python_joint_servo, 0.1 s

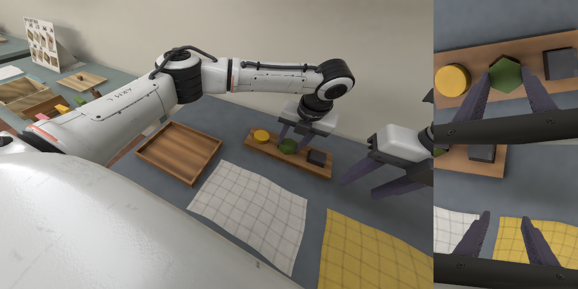R joints 89 46 -75 113 90 -101 67, 432 -191 117, 9 -1 -100, -1 -100 0, 55. L joints 90 4 -90 70 79 -84 65, 556 -25 53, 21 -1 -98, -2 -100 0, 53. Torso joints 332. Base. Camera 138 37 447, 56 31 -76, 48 -88 0
right.servo_j([1.548, 0.804, -1.315, 1.973, 1.568, -1.768, 1.171])
right.gripper.move(0.055)
left.servo_j([1.576, 0.068, -1.579, 1.219, 1.384, -1.473, 1.139])
left.gripper.move(0.053)
torso.move(0.332)
base.move(0.000, 0.000, 0.000)

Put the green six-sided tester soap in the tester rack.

left.servo_j([1.572, 0.068, -1.581, 1.219, 1.381, -1.470, 1.140])
left.gripper.move(0.049)
